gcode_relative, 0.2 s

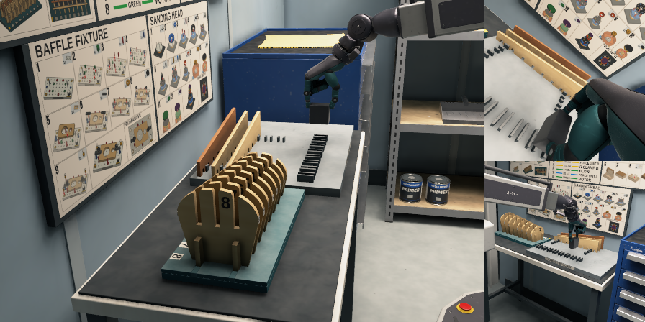R 640 -187 147, 0 -1 -100, 99 -12 0, 26, tips 15 13 122, 15 76 123, 7 32 70, -8 28 64, -17 31 56. Base. Camera 625 1204 518, 16 -92 -36, -99 -15 -4

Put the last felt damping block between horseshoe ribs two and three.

G91 G1 X14.2 Y40.3 Z8.3 A0.0 B0.0 C0.0 S10.9
